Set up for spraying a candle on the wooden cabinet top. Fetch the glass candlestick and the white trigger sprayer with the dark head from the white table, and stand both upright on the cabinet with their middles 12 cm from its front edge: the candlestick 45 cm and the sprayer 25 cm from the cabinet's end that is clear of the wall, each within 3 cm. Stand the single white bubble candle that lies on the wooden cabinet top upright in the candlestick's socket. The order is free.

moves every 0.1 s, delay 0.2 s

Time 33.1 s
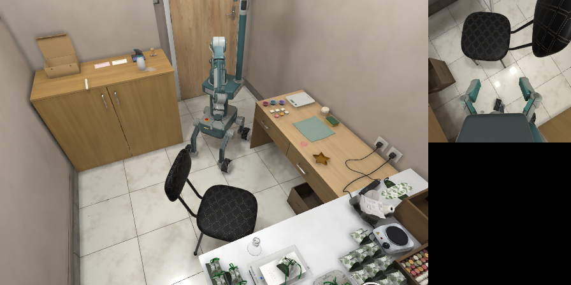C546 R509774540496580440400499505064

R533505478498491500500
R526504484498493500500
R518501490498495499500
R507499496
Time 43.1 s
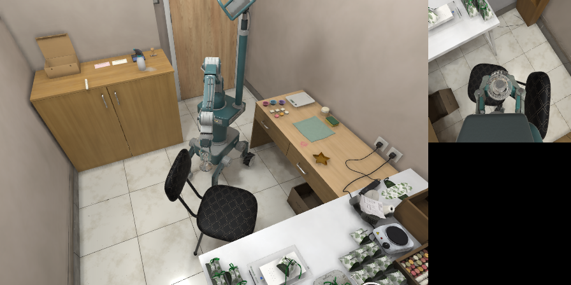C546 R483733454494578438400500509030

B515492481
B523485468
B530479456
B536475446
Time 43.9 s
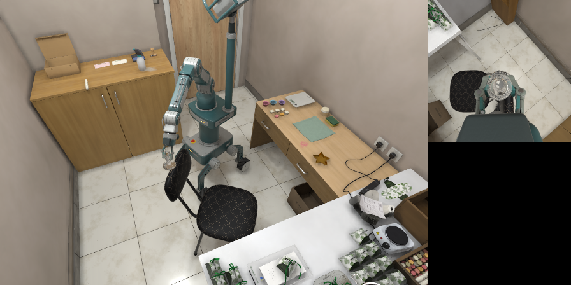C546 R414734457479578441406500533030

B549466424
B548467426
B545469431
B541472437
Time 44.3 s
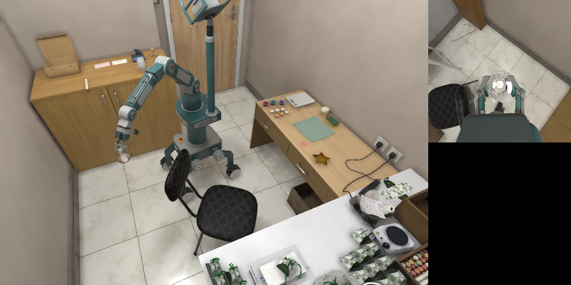C546 R357734472468578447414500551030

B536476445
B529481456
B522486467
B514492479
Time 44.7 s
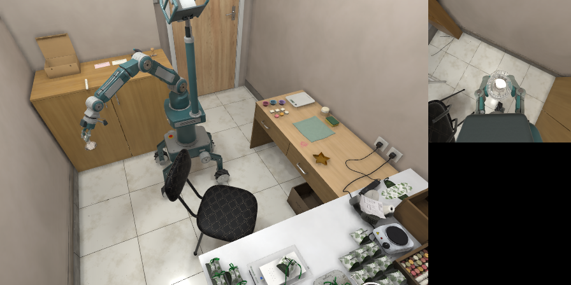C546 R307733498458578454426500567030

B505497491
hold
hold
hold
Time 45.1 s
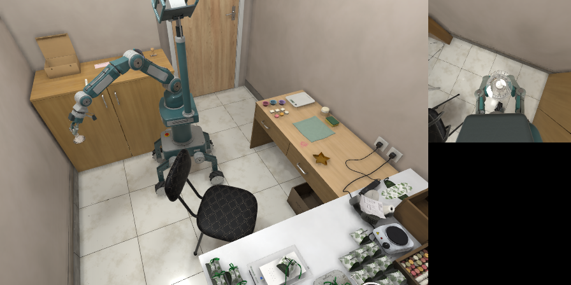C546 R298733504456578455428500570030

hold
hold
R499497512500502500500
R497497524500504500500
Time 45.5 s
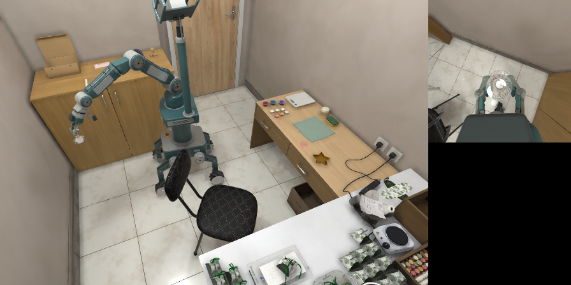C546 R298734504456578456428500570030

R495496536500506500500
R495497544500508499500
R495496551501509499500
R496497554501510499500
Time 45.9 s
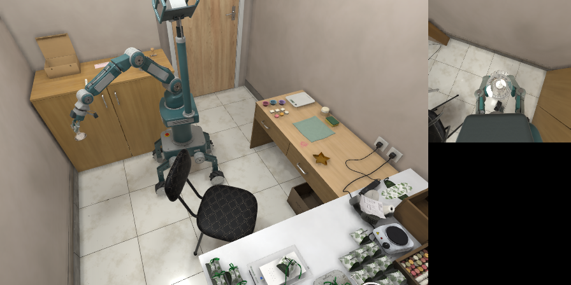C546 R296733515453578459434500575030

R497497555501510499500
R497497556501510499500
R498497556501511499500
R499497556501511500500
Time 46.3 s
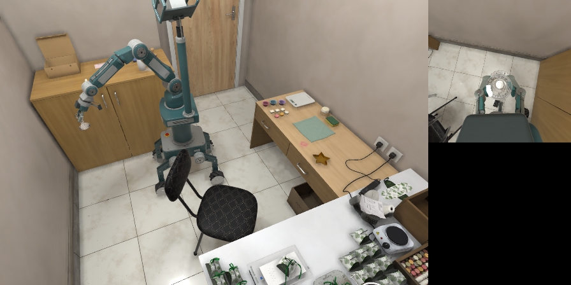C546 R295733538449579467445500584030

R499497556500510500500
R500497556500510499500
R500497555501511499500
R500497555501511500500
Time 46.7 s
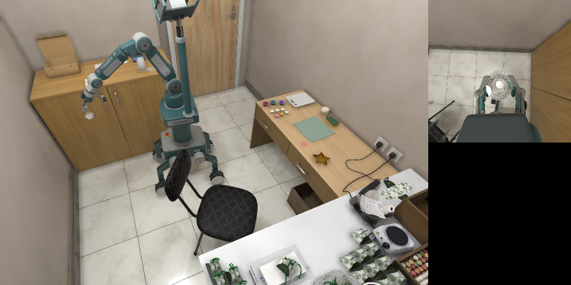C546 R294733562445580475459500591030

R500498556500511500500
R500498556500511500500
R499498556500510500500
R499498556500510500500
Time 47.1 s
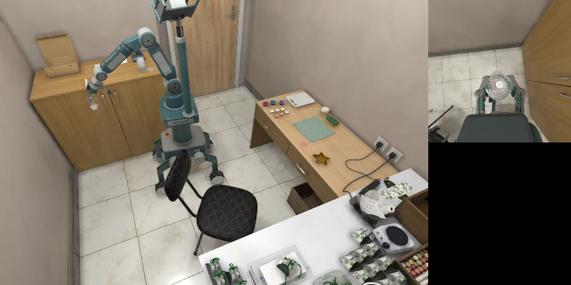C546 R295732586442580484474500597030

R500498556501511500500
R500498556501511500500
R499498556500511500500
R499498556500511500500
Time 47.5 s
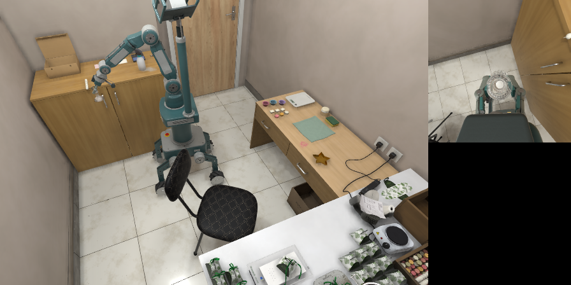C546 R295732613440580495491500600030

R499498556500511500500
R499498556500511500500
R499498556501511500500
R499499556501511500500
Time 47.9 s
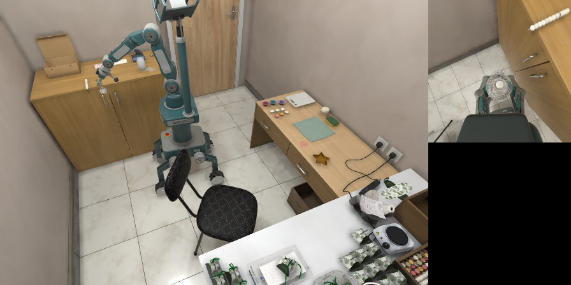C546 R295733634440580503505500600030

R499499556500511500500
R499499556500511500500
R500500556501511501500
R500501556501511501500
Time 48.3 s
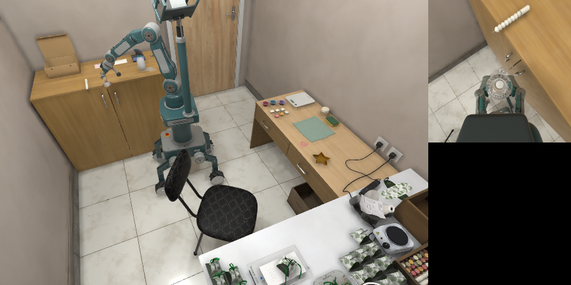C546 R295733658442580513521500598030

R499501556500510501500
R499501556500511501500
R500501555501511501500
R501502555501510501500
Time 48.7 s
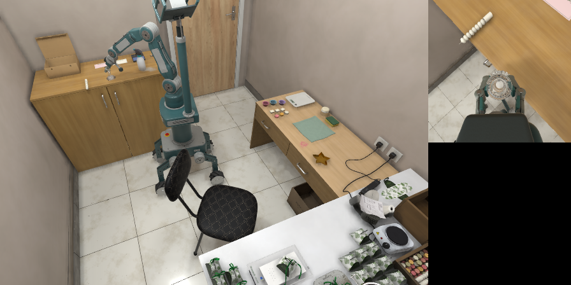C546 R295734682443580522536501593030

R502502554501510501500
R504503550501510501500
R505509540501508501500
R504516529501505501500
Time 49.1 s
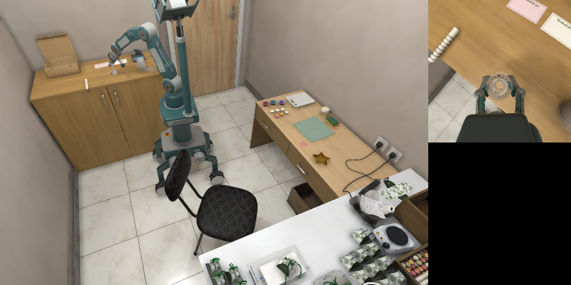C546 R295735706447579531550500586030

R503518517500503500500
R502517507
R501514501
R501511499
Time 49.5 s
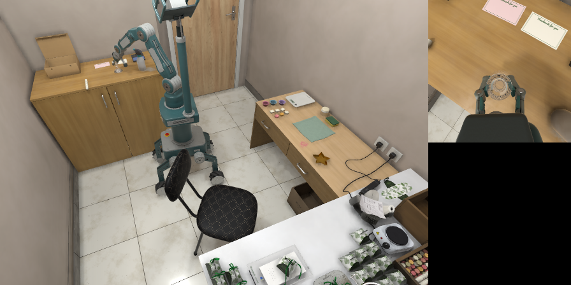C546 R297743717449578535556500583030

R501505499
hold
hold
R501502500
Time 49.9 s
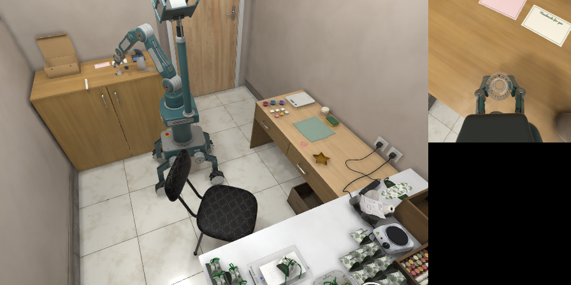C546 R297747717448578535556500583030

R501504500
hold
hold
hold
R500504500499500499521
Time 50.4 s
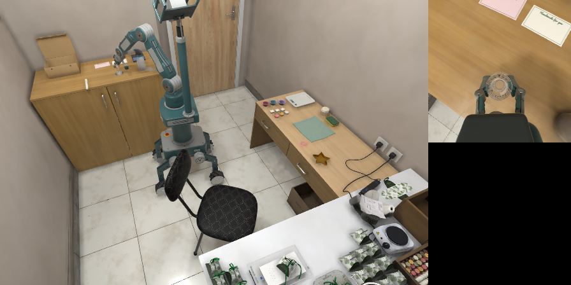C546 R297747717448578535556500583030

hold
hold
hold
hold
hold
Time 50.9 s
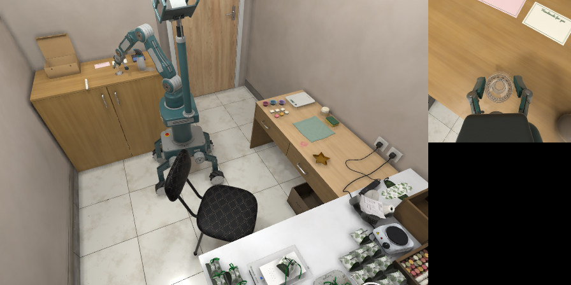C546 R297748717449579535556500583053

R505495497
R513490492
R517485484500502501492
R516482475500504500500
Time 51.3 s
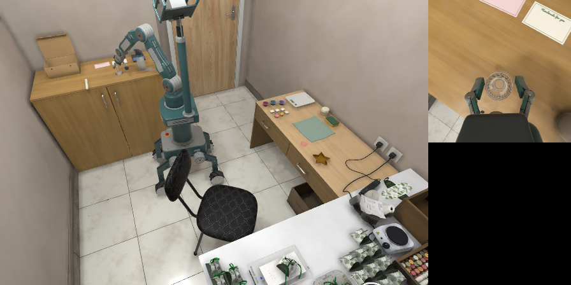C546 R299747715449579535556500583053

R504485471500505499500
R486494475500507499500
R473502478500508499500
R465504476499509499500
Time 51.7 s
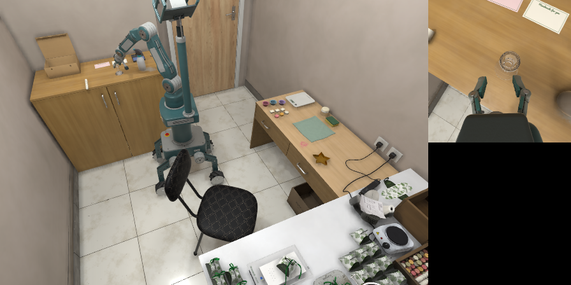C546 R300742704452579538562500578045

R460505471499511500500
R458506467499512500500
R459505465499512499500
R461505463499511499500
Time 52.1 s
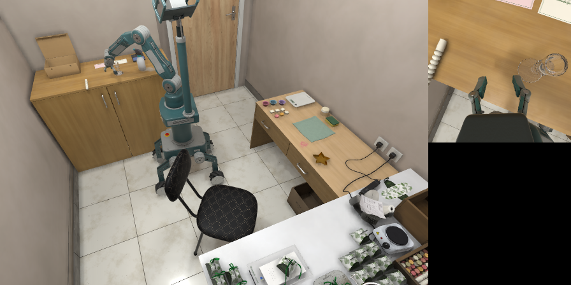C546 R280745691461580545575500566045

R463505461499511500500
R465505460499511500500
R467505459499510500500
R471504462499509500500
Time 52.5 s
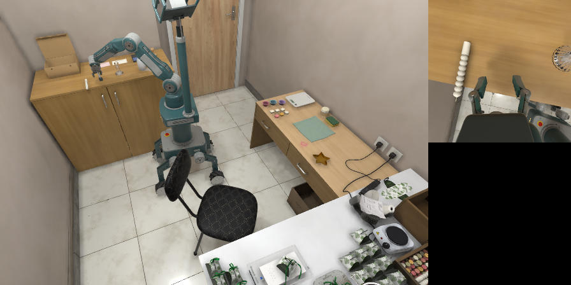C546 R265747676469581549584500554045

R476503466500508500500
R482502473500507500500
R487502479499505500500
R493500487
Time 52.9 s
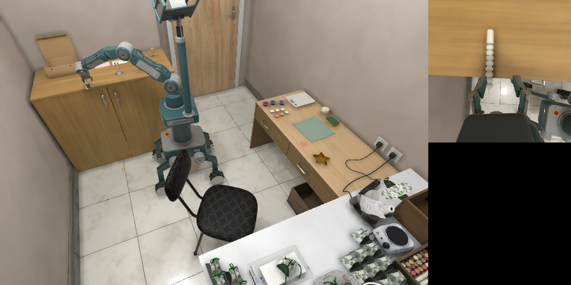C546 R254750661476582552591500542045

R498499495500501500500
hold
hold
hold
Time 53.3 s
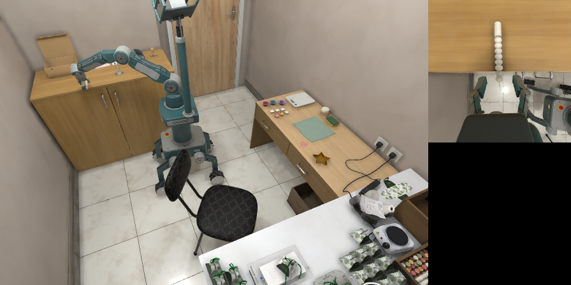C546 R252750658477582552592500540045

hold
hold
R502499500
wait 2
R500499501
R497503507
R494508513
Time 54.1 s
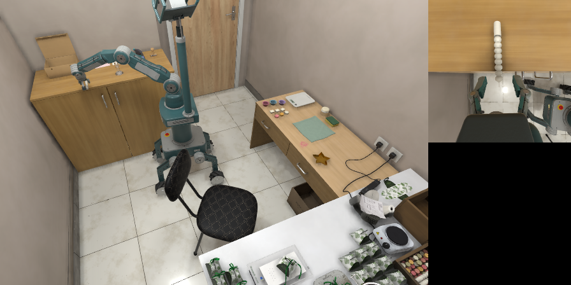C546 R252750658477582552592500540045

R492512519
R491514522
R492516520500501501500
R494515516
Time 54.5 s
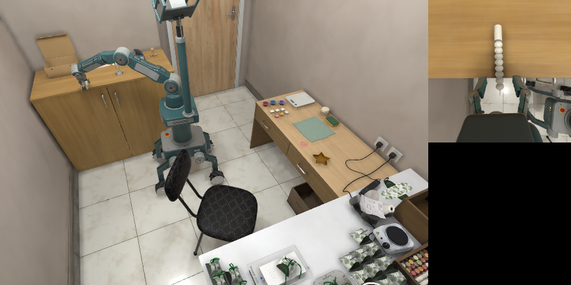C546 R248756665477582552592500540045

R496511511
R497508507
R499503504
hold
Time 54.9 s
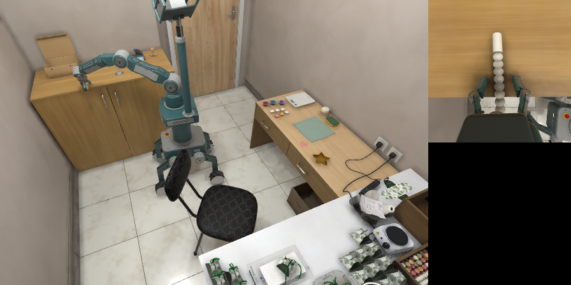C546 R246761670477582553592500539045

hold
R501498500500500500460
R501499500500500500460
R501499500500500500460
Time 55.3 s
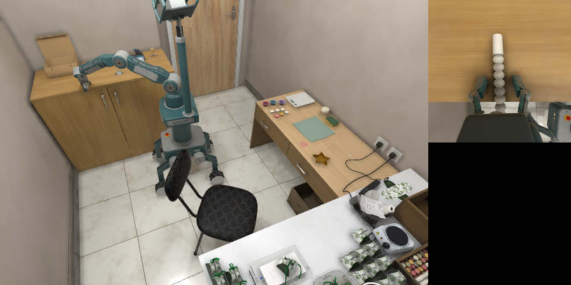C546 R246762671477582553592500539045

R502500500500500499465
hold
hold
R502499501500500500500
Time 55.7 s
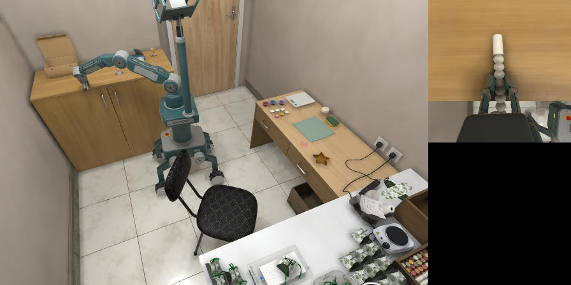C546 R246761671477582553592500539015

R502492501
R501483500
R500472500
R501467500
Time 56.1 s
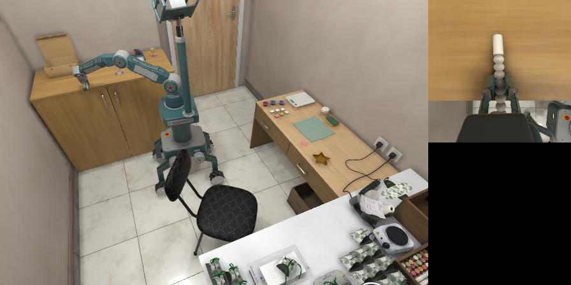C546 R246758671477582553592500539015

R501467500
R501473500
R501483500
hold
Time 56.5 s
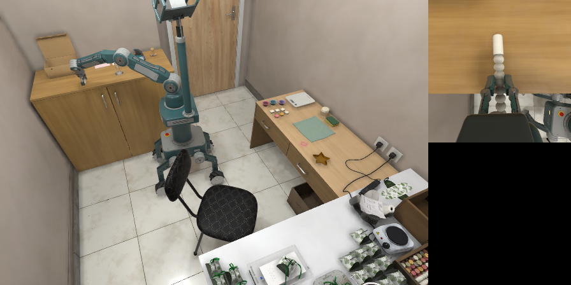C546 R246745671477582553592500539015

hold
hold
R503495503502495497500
R506492506505488493500
R510489510507482490500
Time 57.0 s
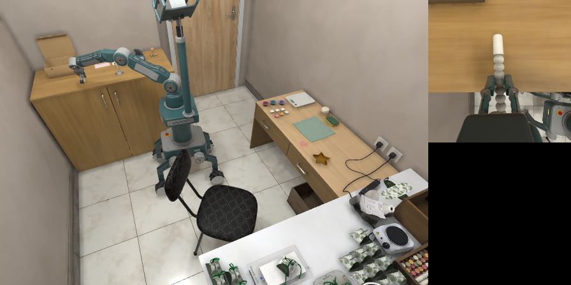C546 R246744671477582553592499540015

R512487512509478487500
R514485513511475484500
R515484513512473482500
R515484513512473482500
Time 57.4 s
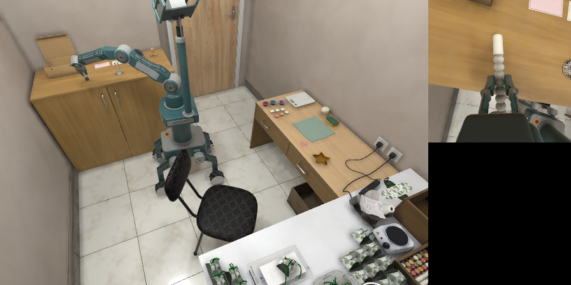C546 R251739676475579556570475567015

R515484513512473482500
R515484513513473482500
R515483513513474482500
R516484513513474481500
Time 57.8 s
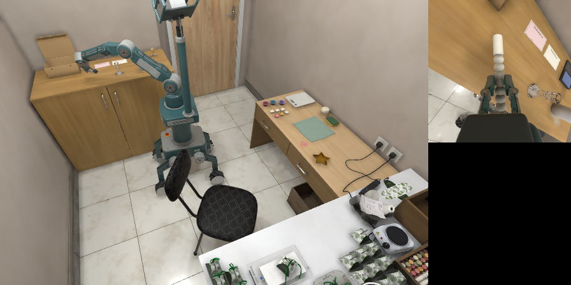C546 R257733682473576560528447580015

R516484513514474480500
R516485513514475480500
R517485513514475480500
R518486514514476480500
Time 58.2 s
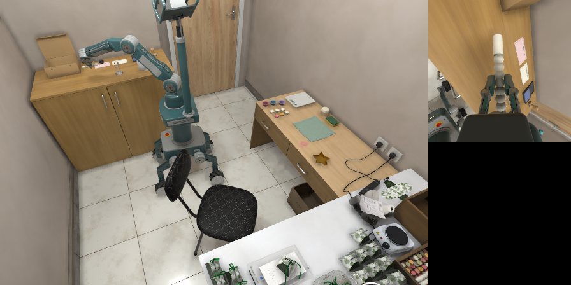C546 R263728687471572563485432571015

R518486515514476480500
R519487516514476480500
R520488516514476479500
R522489517515477479500
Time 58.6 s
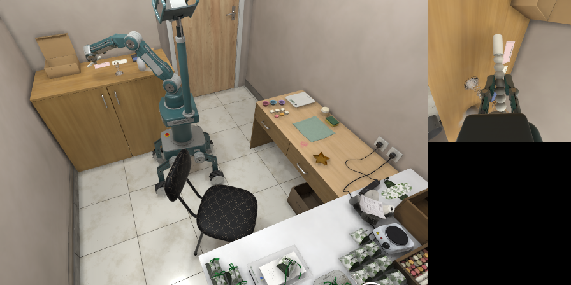C546 R271722694468567566437432538015

R523490518515477479500
R525491520515477479500
R526492521516478478500
R528494522516479479500
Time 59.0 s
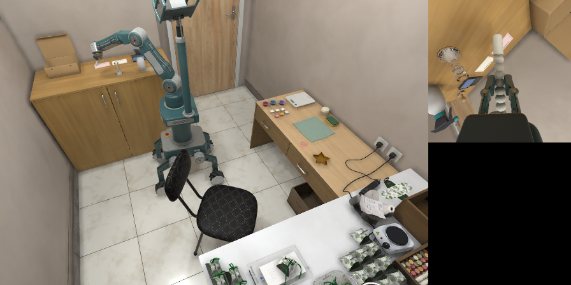C546 R281718702465563569412453498015

R529497522514480480500
R528499519512483483500
R524499516510486486500
R519499512508490489500
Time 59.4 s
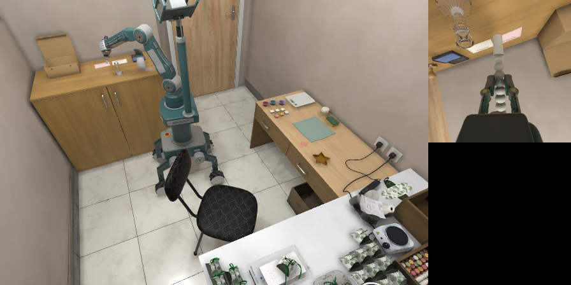C546 R292717710463560571407482467015

R513499508506494493500
R507499504503497497500
R503498501501499499500
hold
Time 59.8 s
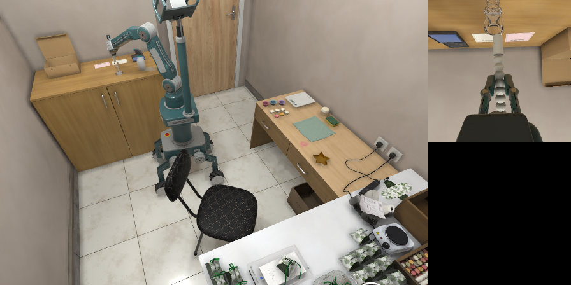C546 R299718715461557572412500453015

hold
hold
hold
R501498499
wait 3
R501503499
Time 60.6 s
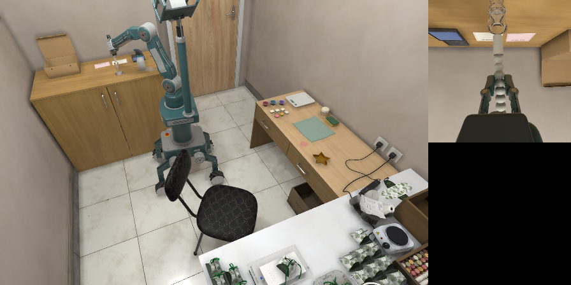C546 R299717715462557572412500453015

R501508498
R501509498
R501508499
R501509500
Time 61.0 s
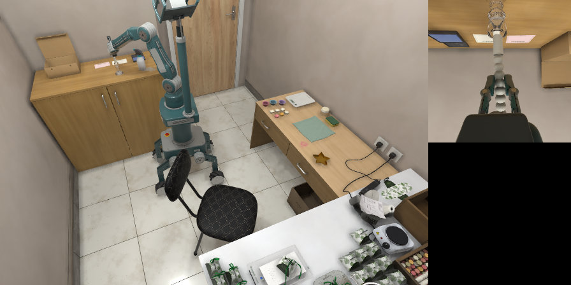C546 R299720714462557572412500453015

R501509500
R501507500
R501505500
R501503500
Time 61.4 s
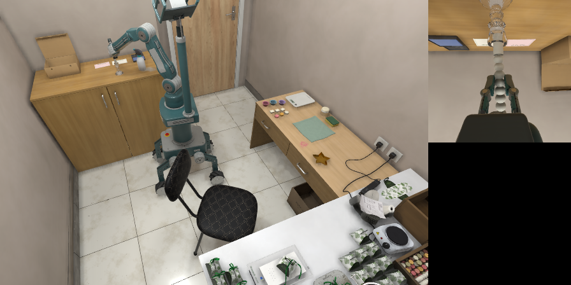C546 R299725714462557572412500453015

hold
hold
R501499499
R501499499499499500521
hold
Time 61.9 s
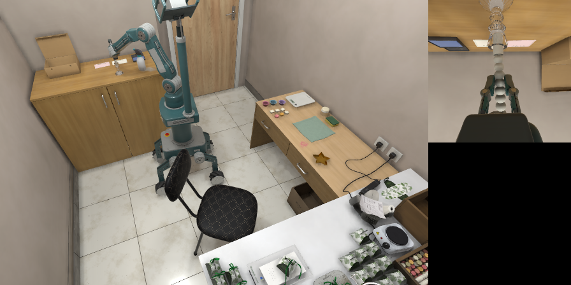C546 R299725714461557573412500453015

hold
hold
R502497499500500500523
R505494492
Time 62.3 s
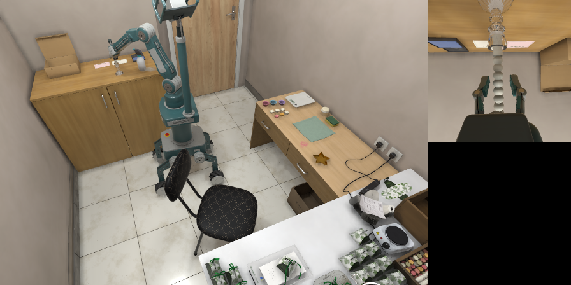C546 R299726714461557572412500452037

R509491482
R514487472
R519484466
R520483465
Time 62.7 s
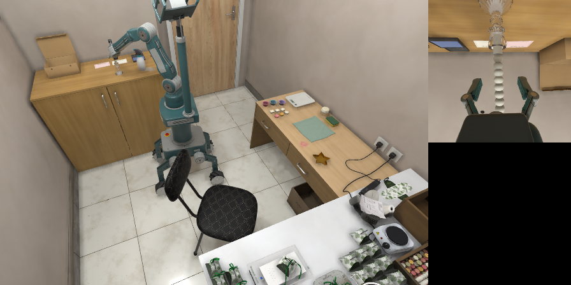C546 R302723707461557572412500452060

R520485467
R518487473
R514489480
R508494489
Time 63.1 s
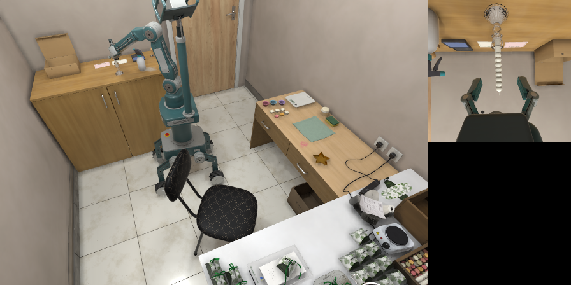C546 R310717693461557572412500452060

hold
hold
hold
hold
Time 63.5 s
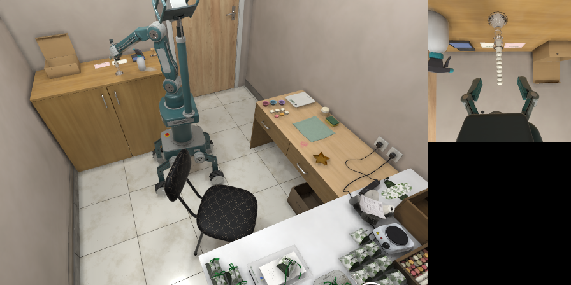C546 R312715690461558572412500452060

hold
R500498501
hold
hold
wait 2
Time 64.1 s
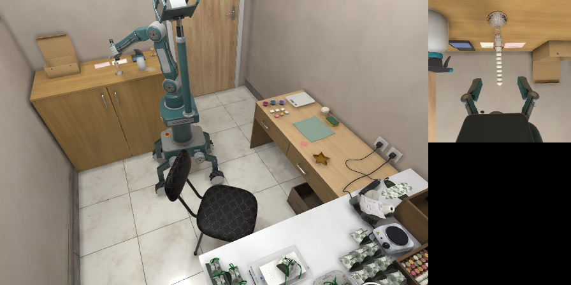C546 R312715690461558572412500452060

hold
hold
hold
hold
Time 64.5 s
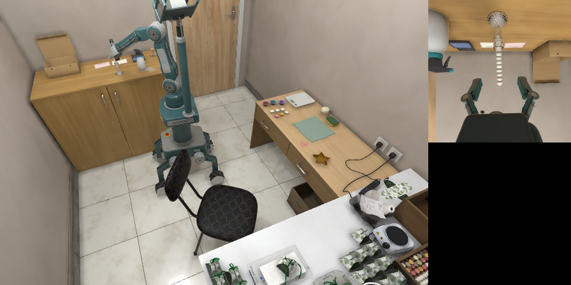C546 R312715690461558572412500452060

hold
hold
hold
hold
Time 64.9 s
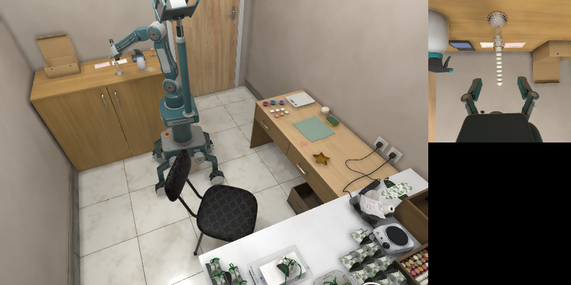C546 R312715690461558572412500452060

done
